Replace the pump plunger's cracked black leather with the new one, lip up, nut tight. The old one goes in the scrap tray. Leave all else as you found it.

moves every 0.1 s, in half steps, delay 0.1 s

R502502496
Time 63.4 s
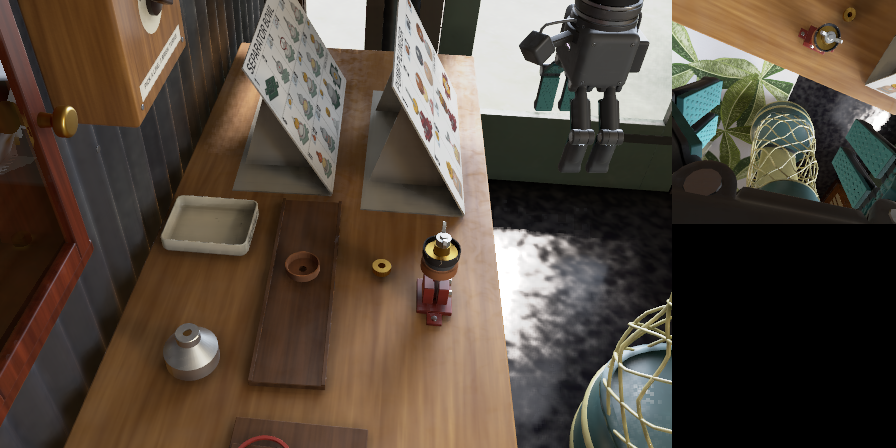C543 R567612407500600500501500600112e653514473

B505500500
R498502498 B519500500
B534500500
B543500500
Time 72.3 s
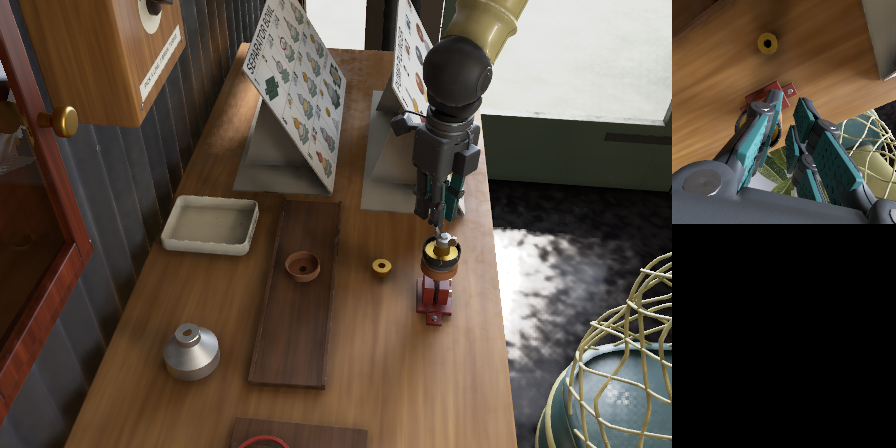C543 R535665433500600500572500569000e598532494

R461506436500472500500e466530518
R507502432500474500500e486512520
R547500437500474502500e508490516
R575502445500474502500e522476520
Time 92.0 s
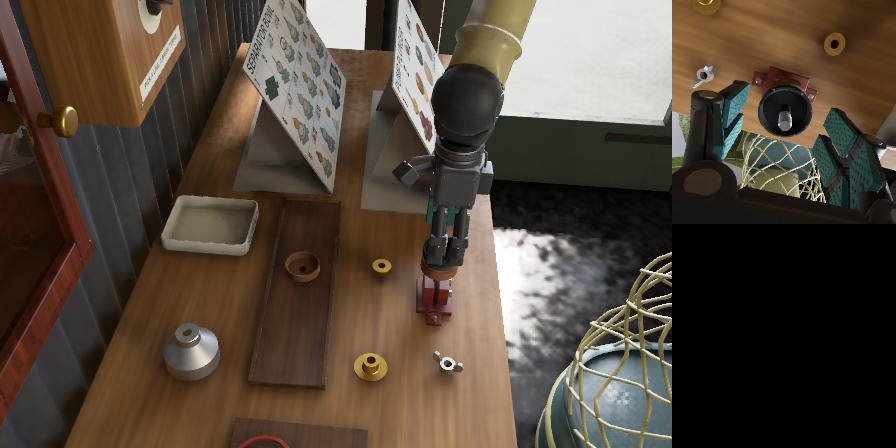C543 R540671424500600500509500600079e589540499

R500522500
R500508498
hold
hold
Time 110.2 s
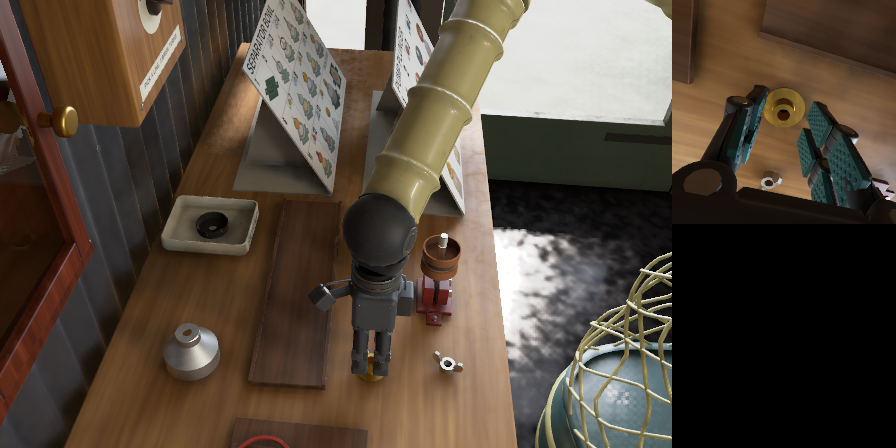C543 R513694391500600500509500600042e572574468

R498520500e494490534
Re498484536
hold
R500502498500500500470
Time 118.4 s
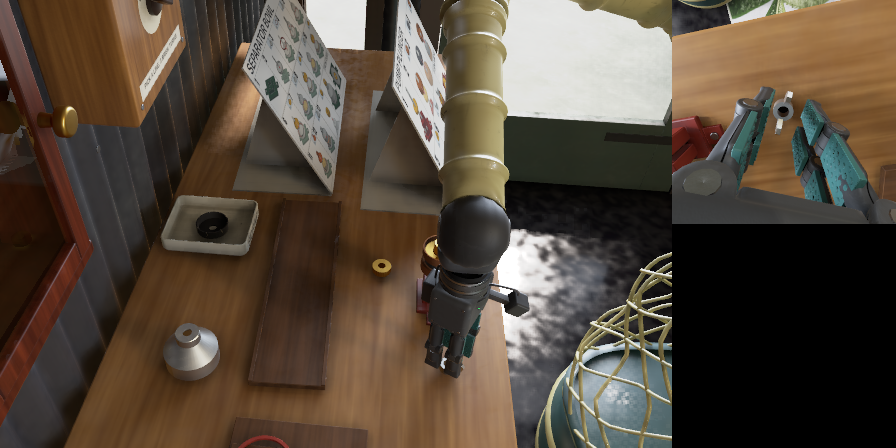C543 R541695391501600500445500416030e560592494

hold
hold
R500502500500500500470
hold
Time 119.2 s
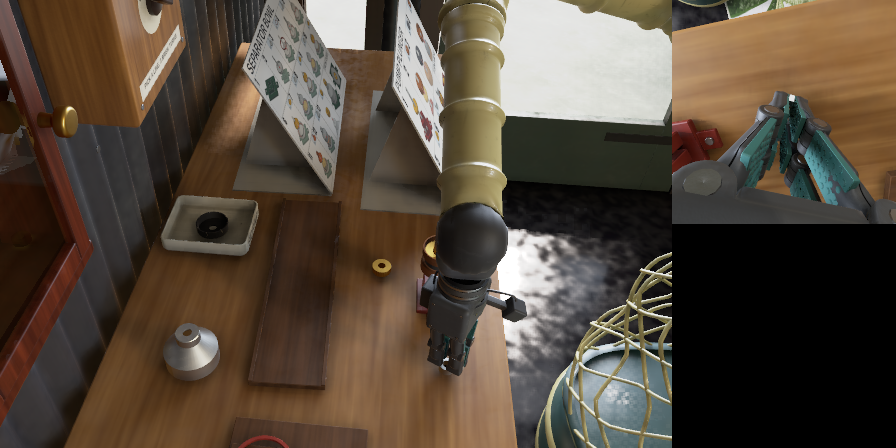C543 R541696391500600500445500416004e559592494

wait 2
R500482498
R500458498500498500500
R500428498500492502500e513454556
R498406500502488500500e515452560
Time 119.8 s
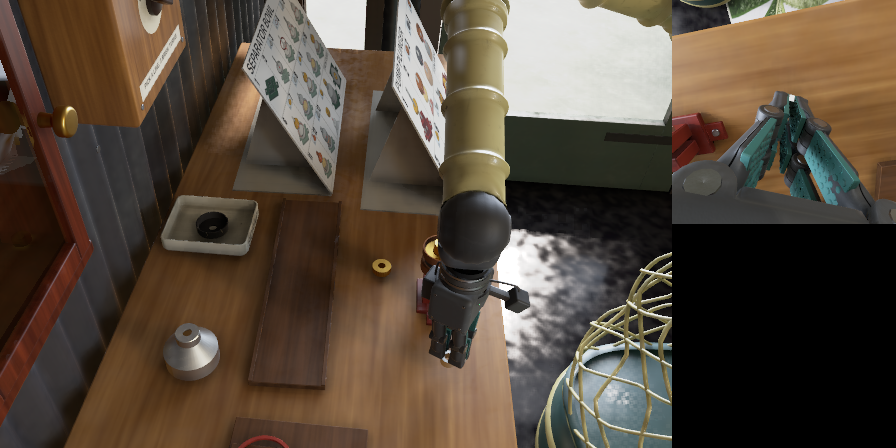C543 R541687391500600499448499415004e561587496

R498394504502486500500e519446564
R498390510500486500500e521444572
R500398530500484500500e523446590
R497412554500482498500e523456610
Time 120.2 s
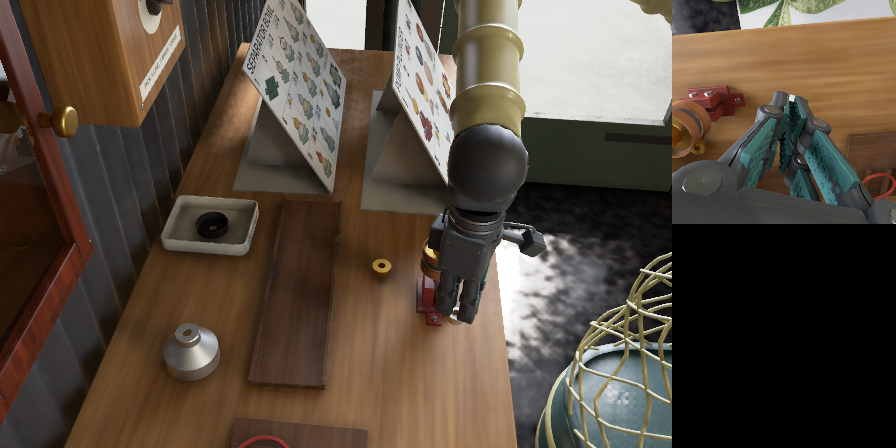C543 R541664394499600499457499410004e565576502

R497442582502480498500e523472632
R497472600502482500500e522486646
R497494604500484500500e524496650
R497506596500486498500e524504640
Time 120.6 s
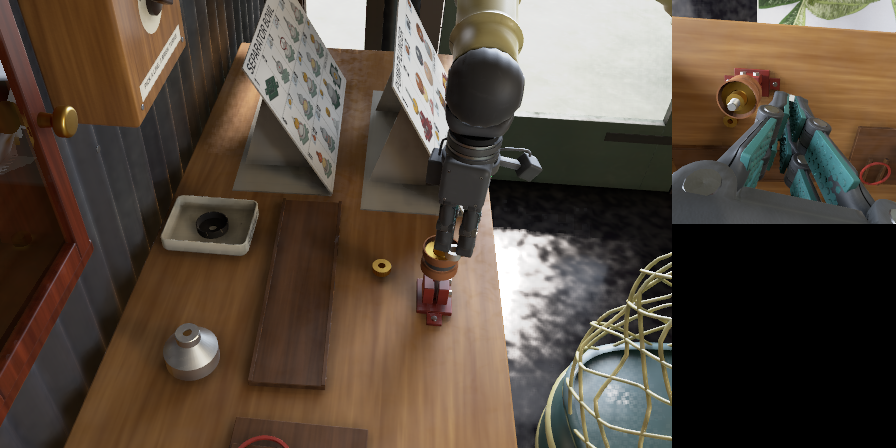C543 R540655415499600499470499405004e568572523

R499522568502492498500e519514608
R500530536502496498500
R498524512502498500500
hold
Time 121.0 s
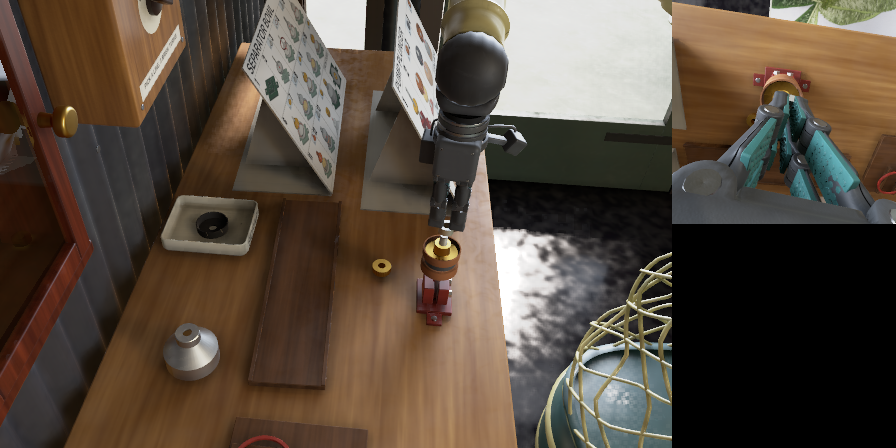C543 R540659425500600499474500403004e569575532

R500502498
hold
R500504498
R500512498
R500520498
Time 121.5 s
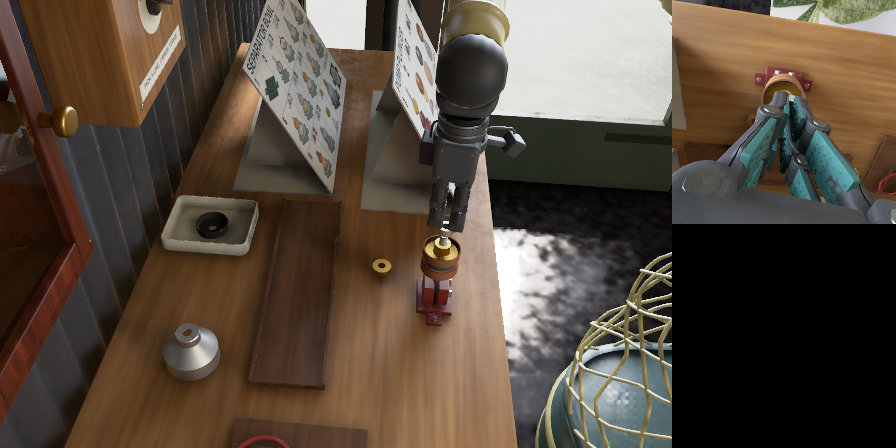C543 R540659425500600500474500403004e569575532

R498524498
R498520498
R500512498
hold
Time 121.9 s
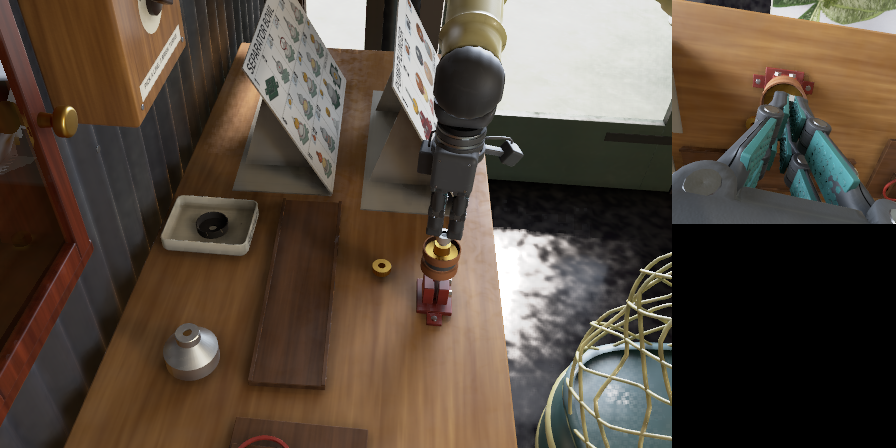C543 R540663425500600500474500403004e568576531

hold
R500506498502544500500e514492540
R500506498502590500500
R500506496500608500500e528462528
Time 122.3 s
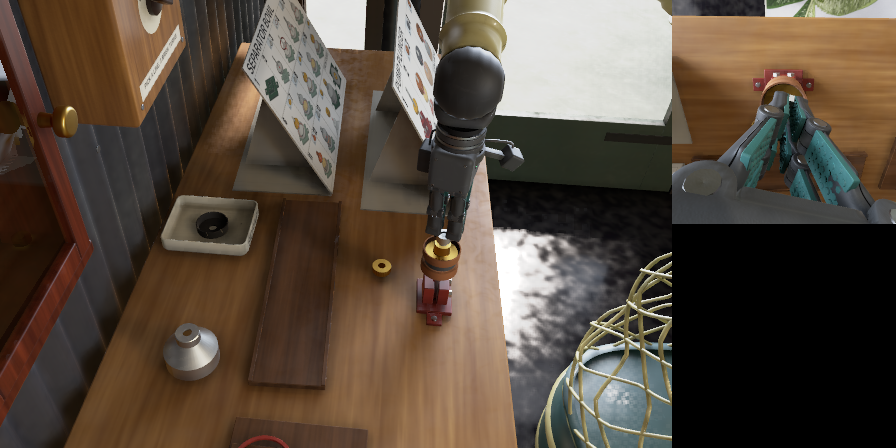C543 R540663425500600500445500417004e569573530

R500506496502610500500
R500506496502610498500e528458522
R500506496500602498514
R500506496500564500512
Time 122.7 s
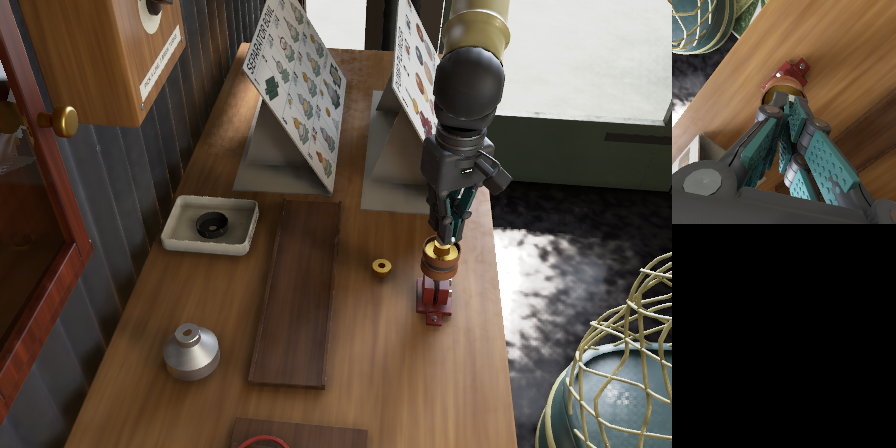C543 R540663425500600500402500481010e573564526

hold
hold
R498498498
R498484490e511498544
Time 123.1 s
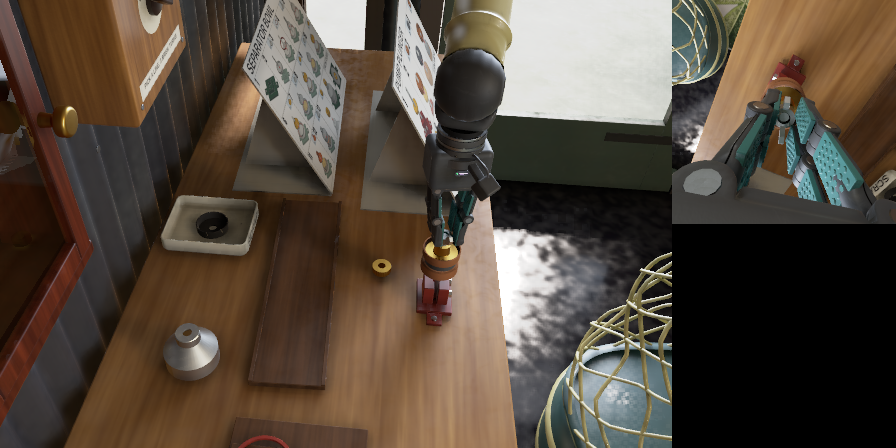C543 R540663425500600500400500491018e574562525

R504470480e514492538
R528478468e516484526
R548496461e514484518
R540522462
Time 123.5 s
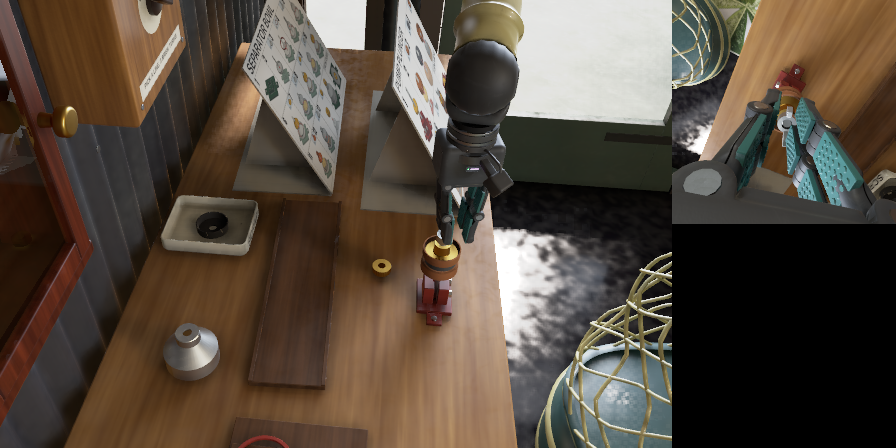C543 R546659419500600500400500491018e575560521

R520538474
R506530486
hold
R500500498
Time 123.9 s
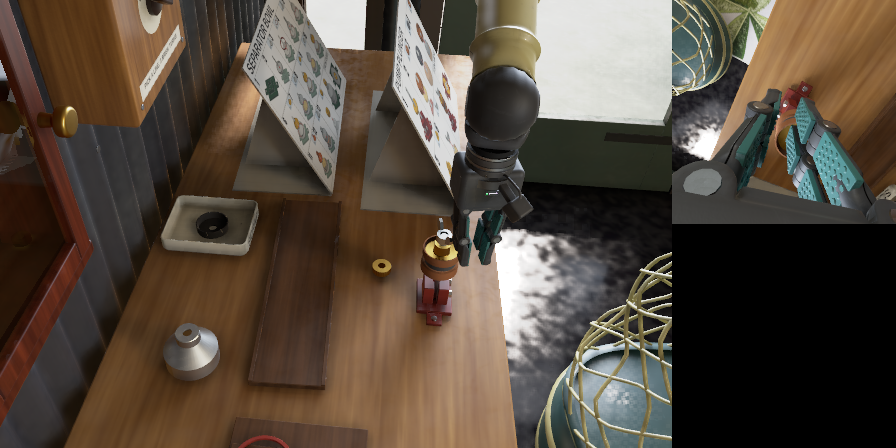C543 R548664415500600500400500491018e574561517

hold
R492504496500502500482
R466506492500508500500
R440508489500514500500e494518530
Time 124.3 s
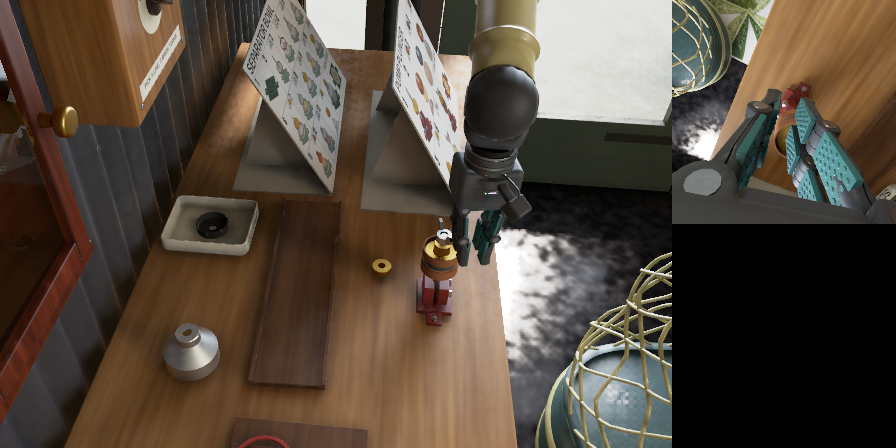C543 R546664415500600500400500493004e574561516

R428508497502516500500e494520536
R432506515500516500500
R457502546500516500500
R483500574500516500500
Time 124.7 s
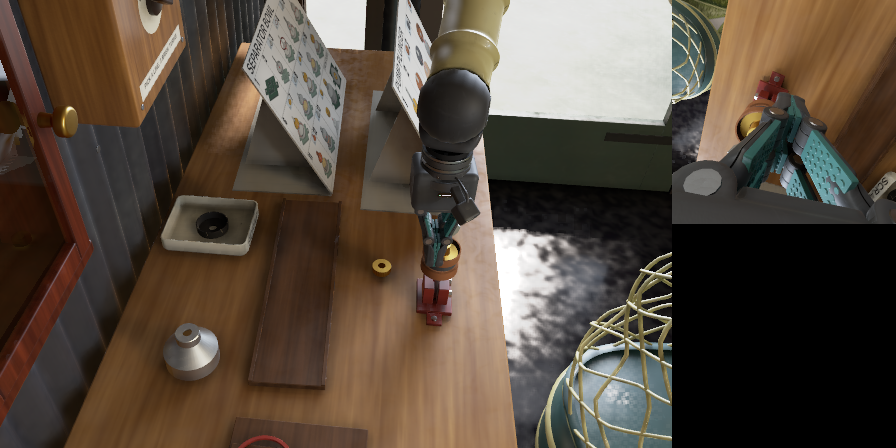C543 R533665419501600500400501505000e572564517

R505500588500516502500e533484620
R519502584500516500500e537486622
R541502550500516500500e537482592
R560502515502516500500e535474562
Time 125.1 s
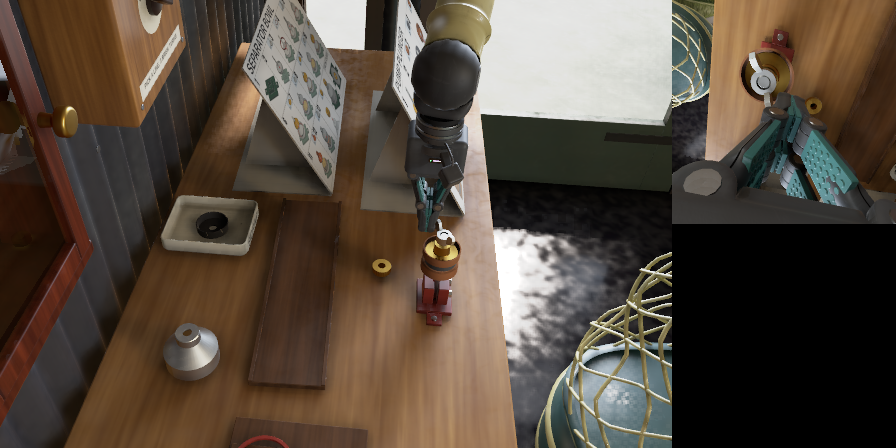C543 R537665435500600499402500518000e577560532

R568502485502516500500e530474536
R560502467502516498500
R529502442502514498500
R495502420500514498500e494498472
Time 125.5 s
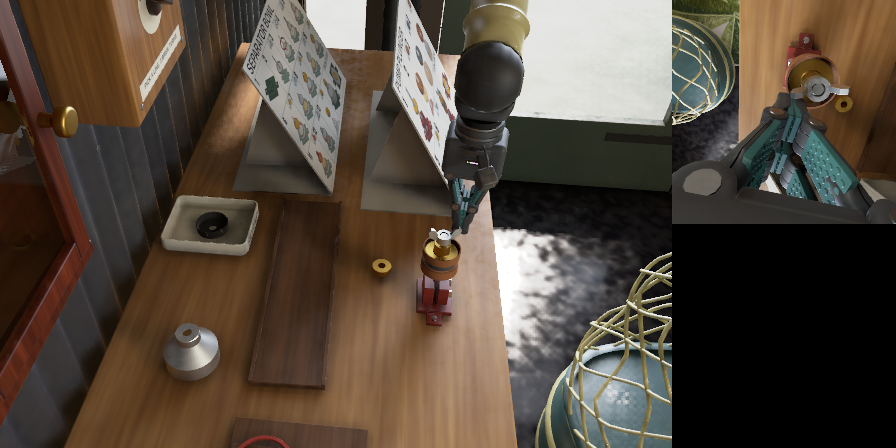C543 R548665429500600500404500529000e579555526

R473504412500516498500e486510466
R459504422500516500500e486514472
R444502457500516500500e490514502
R436502495500516500500e496512534
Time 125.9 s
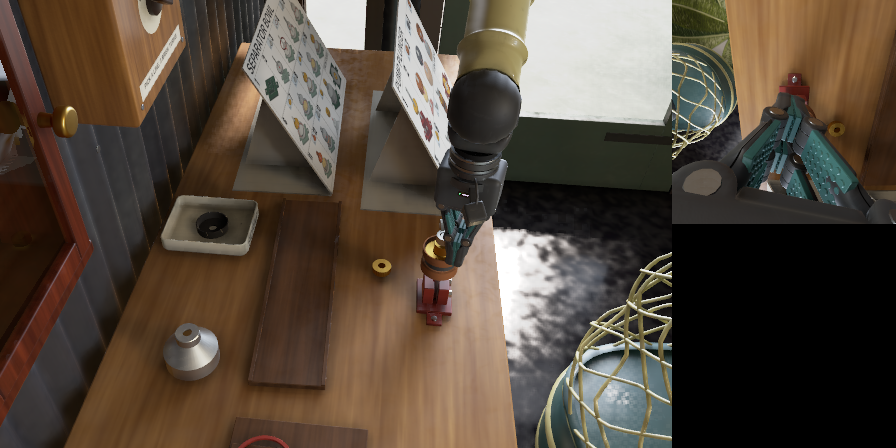C543 R540665414501600501409501540000e575558511

R436502525498516502500e501508560
R448504543498516502500e507502576
R483502562500516502500e521488592
R521502572502516500500e533476606
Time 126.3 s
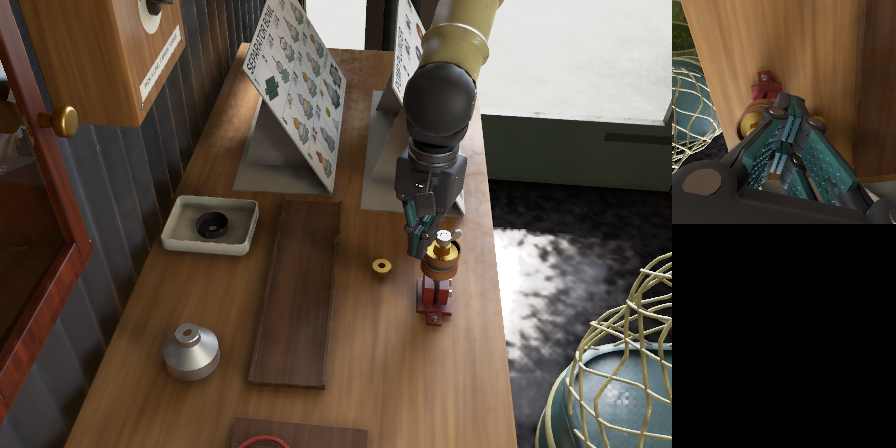C543 R531665423500600500414500551000e575559517

R545500575500516500500
R557500563500516500500
R562502525502516500500
R562502485502516500500e528476534
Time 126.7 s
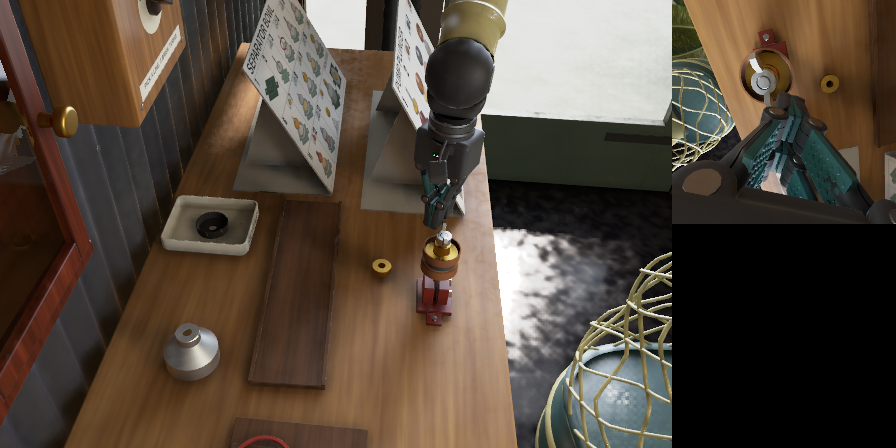C543 R542665435500600499421500562000e582552527

R555502457502516498500e518482510
R539502444500514498500e512484494
R499502434500514498500e498496484
R459502430500516500500e486512480
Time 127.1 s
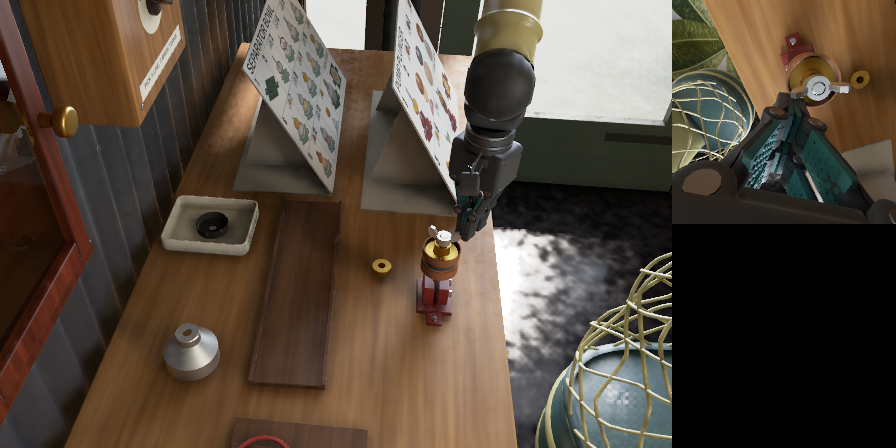C543 R549665425500600500429500570000e582549517

R433504435500516500500e482522484
R427504449500516500500e482524494
R432504487500516500500e490516526
R442504525500516500500e499506558
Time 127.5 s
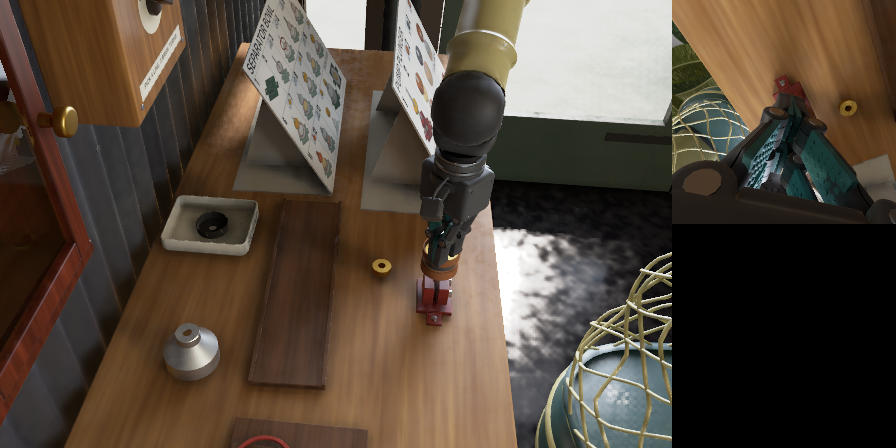C543 R535665415501600501438500578000e578554507

R455502554498516502500e509498580
R473502562500516502500e519488590
R513502560500516502500e531474592
R553502555500516500500e541462590
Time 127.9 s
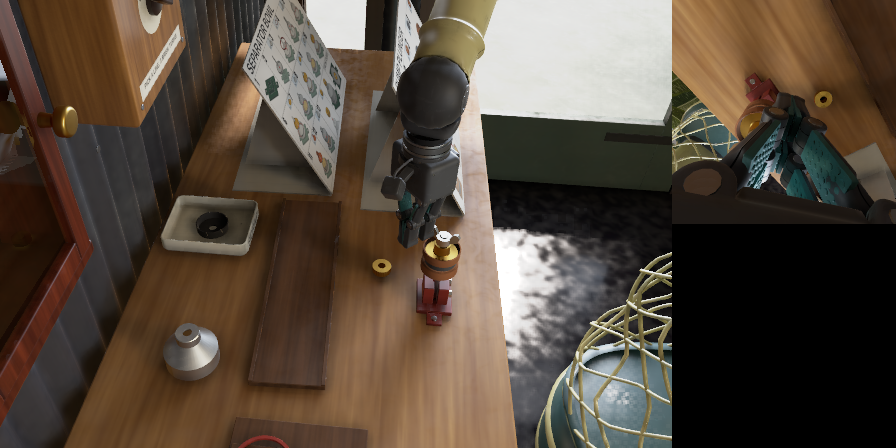C543 R531666427500600500448500585000e579553515

R578500545502516500500e549456583
R582500529502516500500e547458569
R566502493500516500500
R548502459500516498500
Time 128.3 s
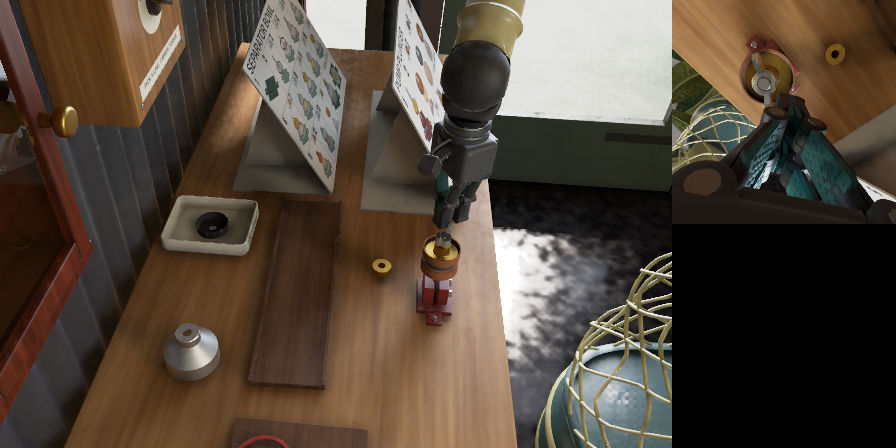C543 R547666433499600499459500591000e587544520

R529504436502516498500
R509502430502516498500e502494480
R469502442500516500500e490510494
R430502457500516500500e482522506
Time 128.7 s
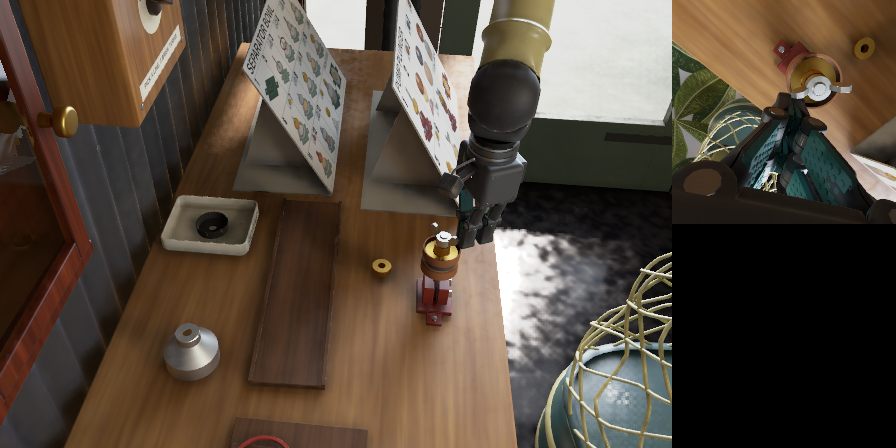C543 R548666420500600500470500596000e586543507

R412504473500516500500e478528518
R414504487500514500500
R436502519498516500500
R459502550498516502500
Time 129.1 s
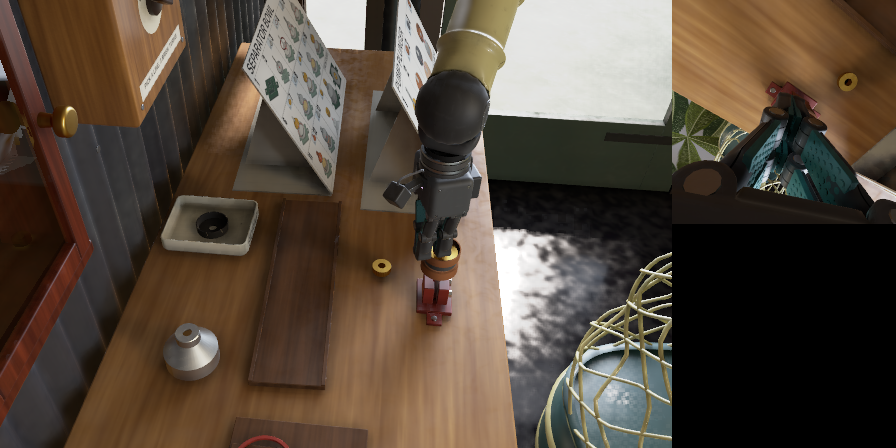C543 R532666418501600500482500598000e581549504

R483502568500516502500
R507502566502516502500e527476590
R542502544502516500500
R568498523500512500500
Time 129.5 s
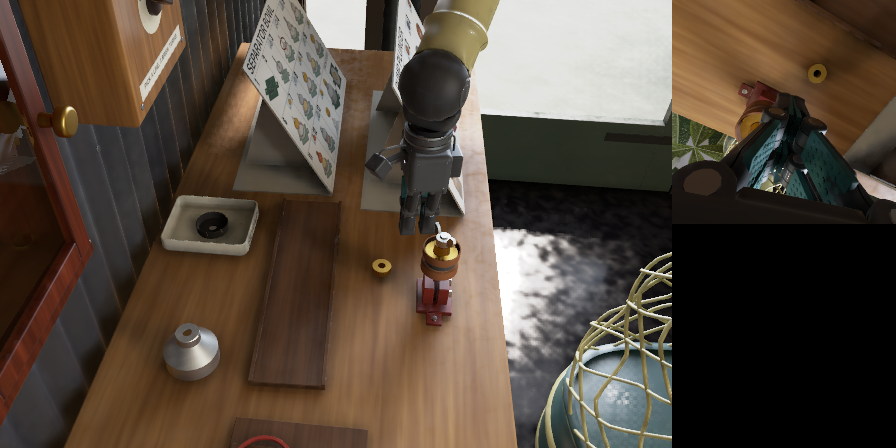C543 R533666431500600500494500600000e585545512

R550476507500492500500
R520458496502472500514
R498470478502462498510e501508554
R494490460500462498540e486522540
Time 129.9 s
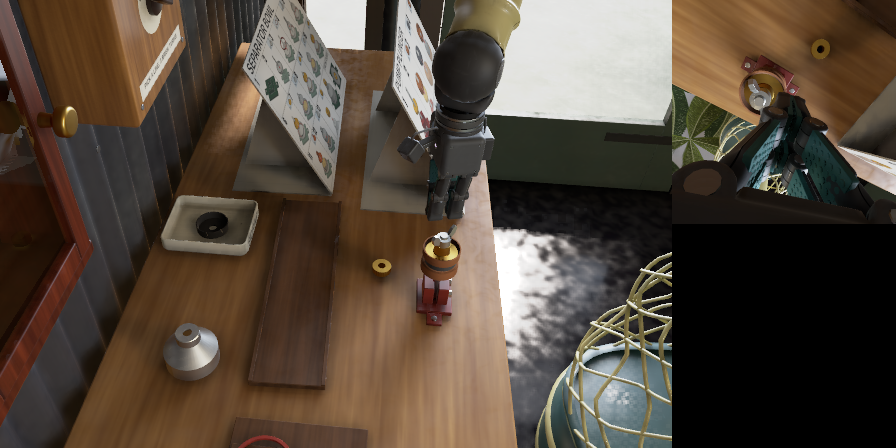C543 R540660431500600500479500598013e588542515

R496502460500462500539e486522536
R502502472500464500500e492516542
R502502488500476500500e499510546
Re505502548
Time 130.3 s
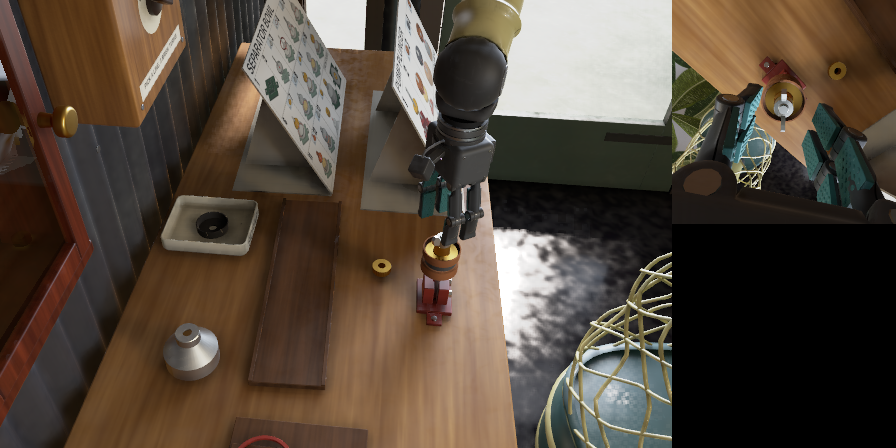C543 R540660425500600500456500590052e585546514

hold
hold
hold
hold
R500512498500488500489
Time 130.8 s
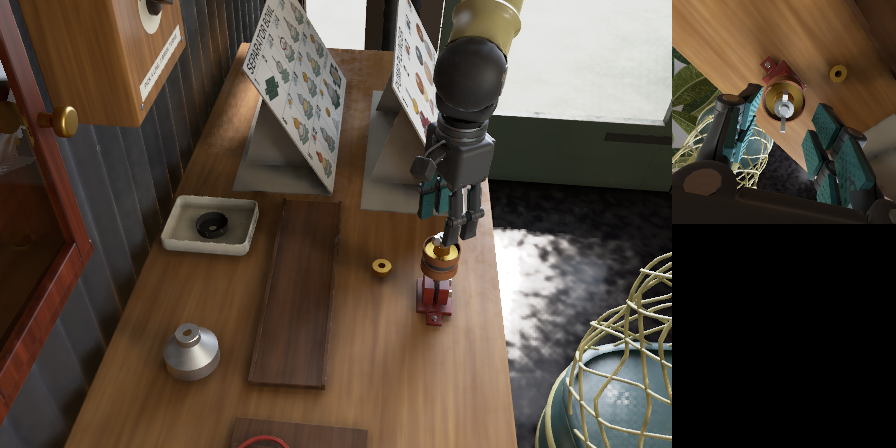C543 R540660425500600500456500590052e584546514

R500520498500476500478
R498524498500472500500
R498522498500474500500
R500514498500484500500
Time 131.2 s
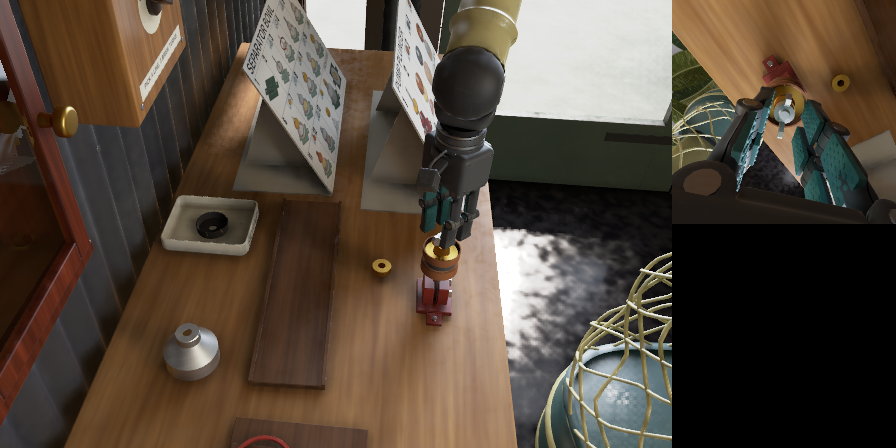C543 R540664425501600500440500580030e582550515

hold
hold
R498504498500500500470
hold
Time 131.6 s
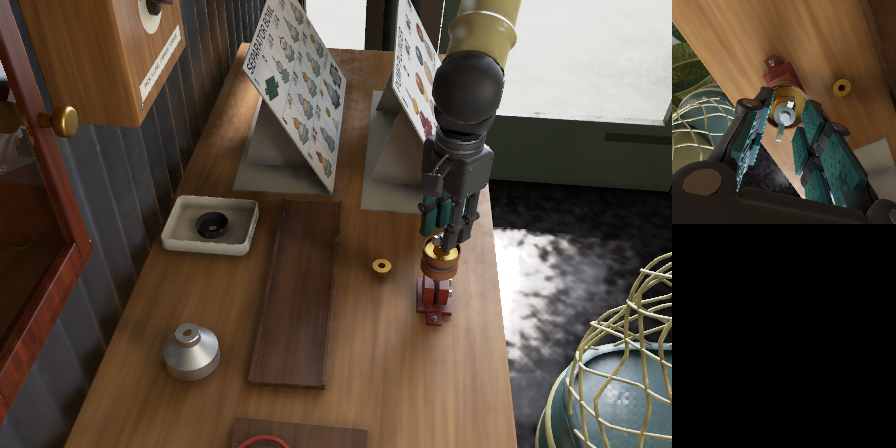C543 R540664425500600500438501578026e581550516

hold
hold
R500500498500506500500e509498546
R500500498500536500500e518484534
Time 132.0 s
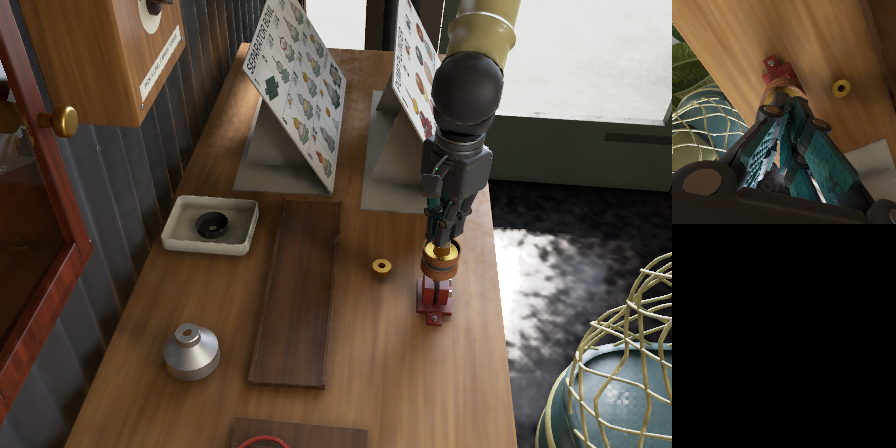C543 R540665425500600500439500579004e581550515

R500502498502568500500
R500502498502582500500e536456506
R500502498502584500500
R500502498500586500500e540458502
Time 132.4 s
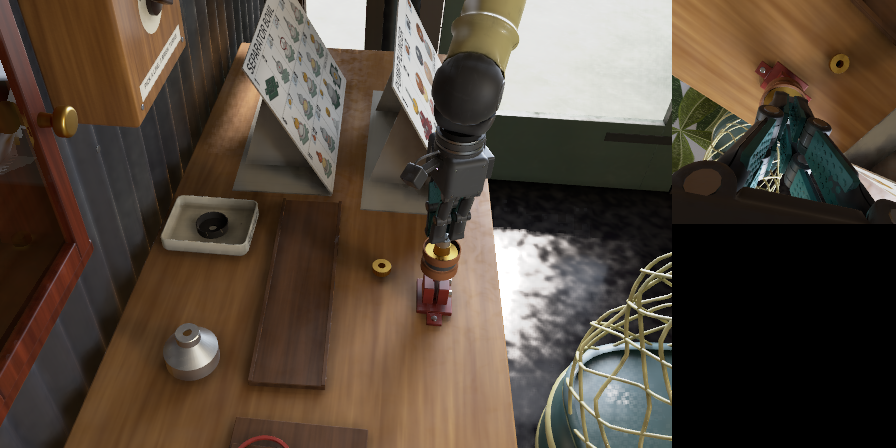C543 R540665425500600500490500600004e587543508

R500502498502586500500
R500502498502586500500e540458494
R500502498502584500500
R500502498500572500500
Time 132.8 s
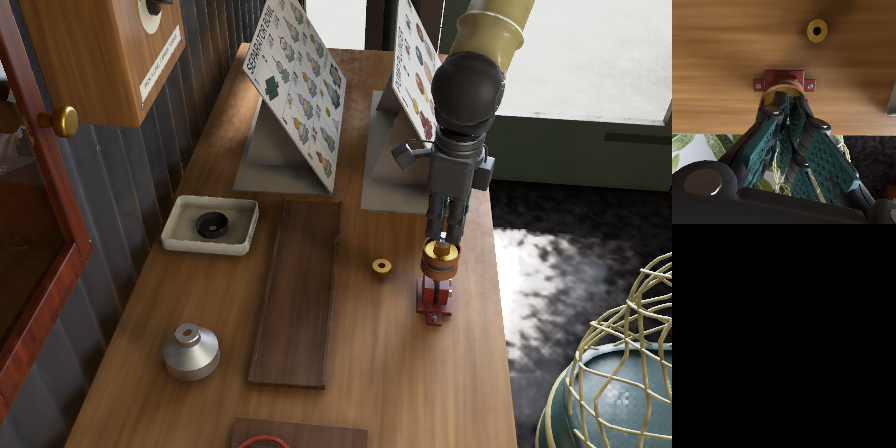C543 R540664425500600500551500586004e594536498

R498502498500562500500e534470500
R498502498502560500500e530474502
R498502498502556500500
R498502498502536500500
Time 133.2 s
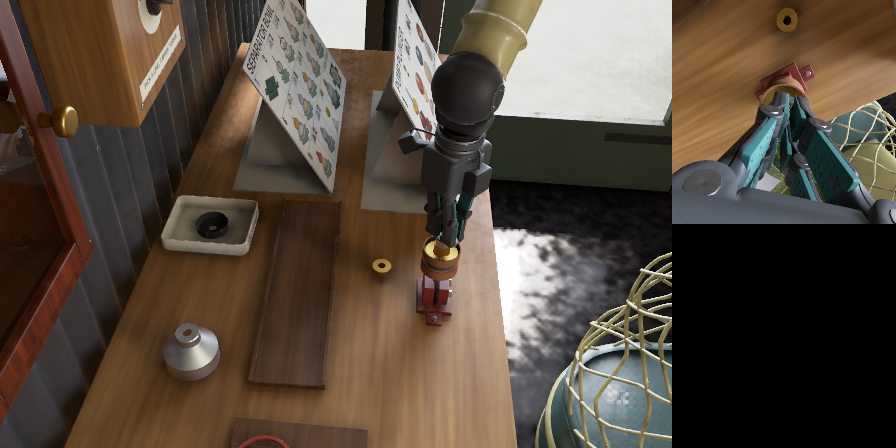C543 R540664425501600500581500558004e599532490

hold
R498502498500510502500
hold
hold
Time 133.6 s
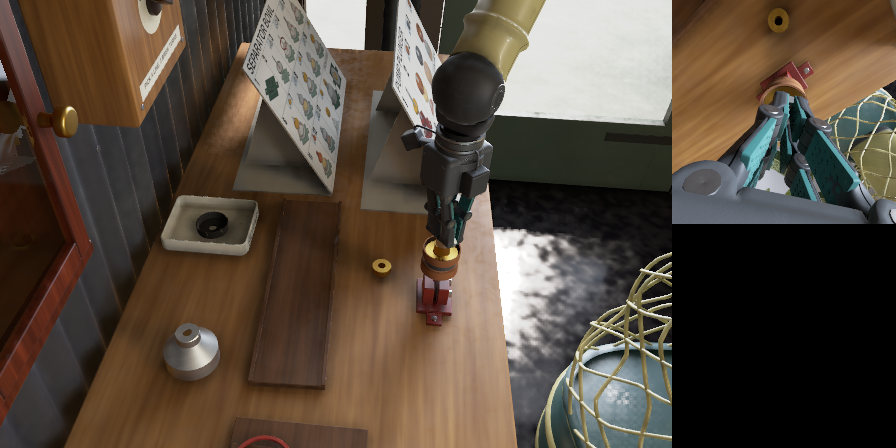C543 R540664425500600500584500554005e600531489

R498502498502508500524
hold
R498502498500506500500
hold
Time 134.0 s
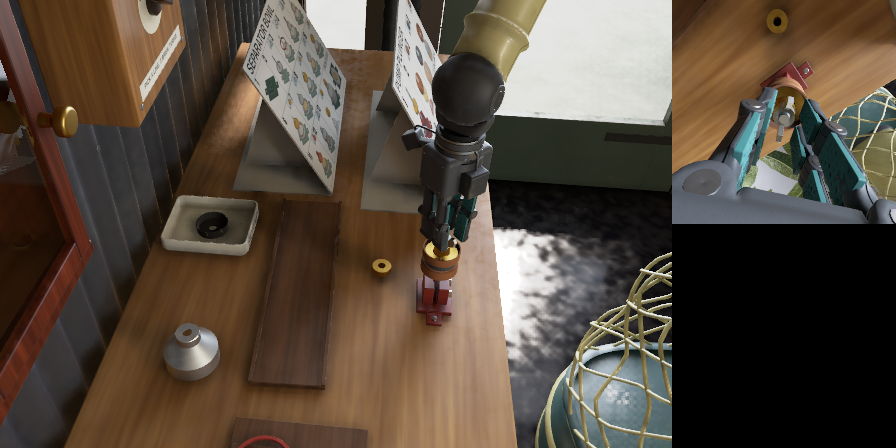C543 R540664425500600500585500552030e600531489

R500498498500502500520
R500482498
R500460496500500500529
R504434498e533468564
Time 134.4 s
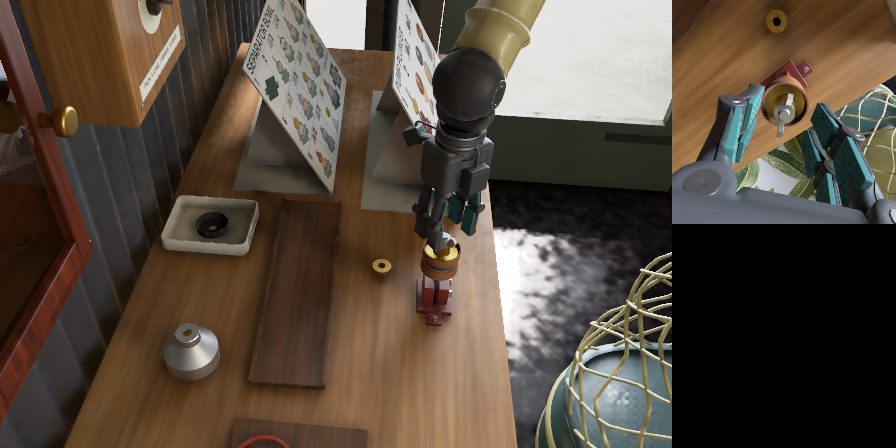C543 R540660425500600500586500552062e602529490

R514418498502500500524e543460568
R532414494e555454567
R548422493500500500508e563452565
R552444493e555460561
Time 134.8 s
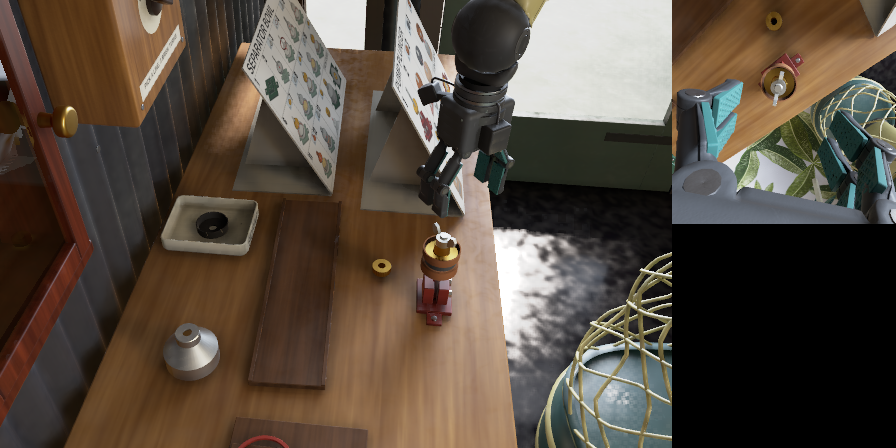C543 R546642424500600500586500552090e612521495

R542468494e541472554
R522488494e523484550
hold
hold
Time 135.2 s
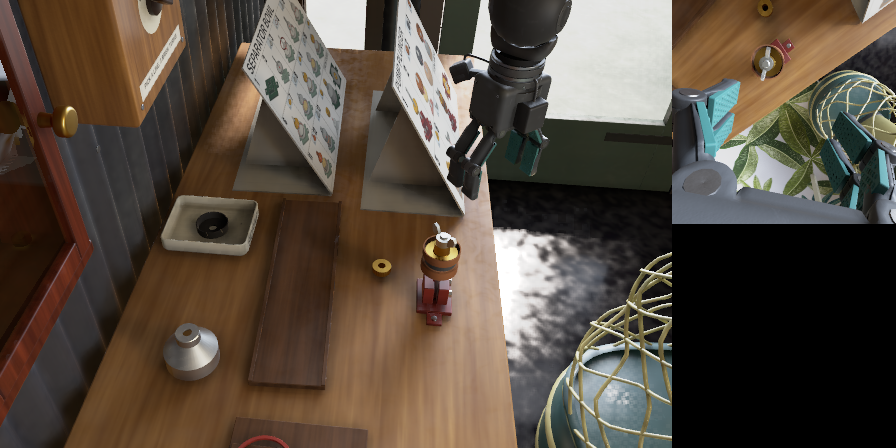C543 R552637423500600500586500552090e617518496

hold
hold
hold
hold
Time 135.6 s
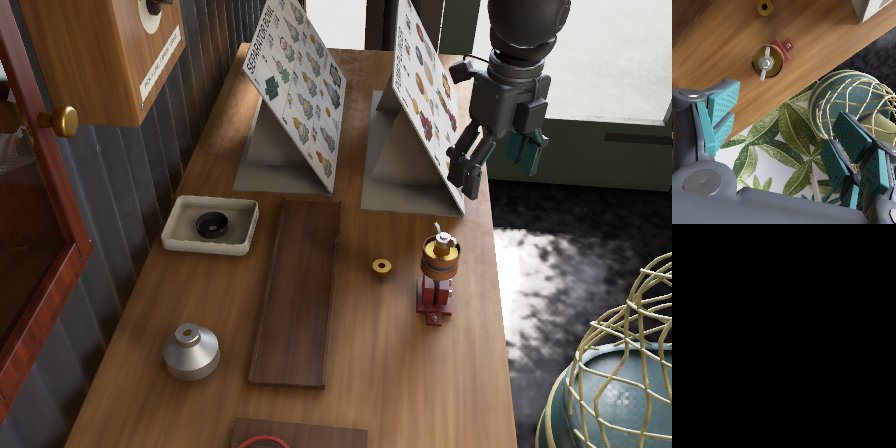C543 R552638423500600500586500552090e617518496

hold
hold
hold
hold
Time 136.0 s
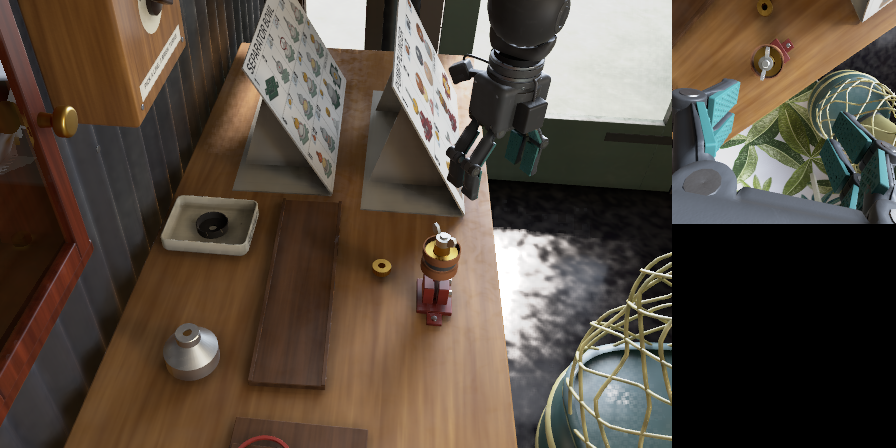C543 R552638423500600500586500552090e617518496

done
